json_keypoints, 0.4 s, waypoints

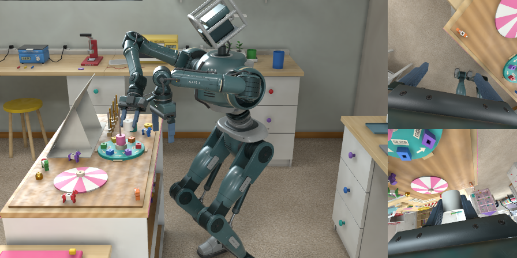R 507 34 183, 48 54 -69, -75 66 0, 40. L 500 344 255, 0 0 -100, 0 -100 0, 110. Base. Camera 1171 1700 887, -47 -80 -38, -86 51 0
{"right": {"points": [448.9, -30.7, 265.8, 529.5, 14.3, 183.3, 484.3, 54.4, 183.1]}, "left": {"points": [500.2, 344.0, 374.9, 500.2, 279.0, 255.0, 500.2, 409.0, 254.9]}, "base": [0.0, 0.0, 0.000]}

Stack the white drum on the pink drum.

{"right": {"points": [438.7, -159.6, 350.4, 513.6, -108.5, 268.0, 474.9, -76.2, 268.2]}, "left": {"points": [500.2, 344.0, 375.0, 500.2, 279.0, 255.0, 500.2, 409.0, 255.0]}, "base": [-0.1, 0.1, 0.000]}
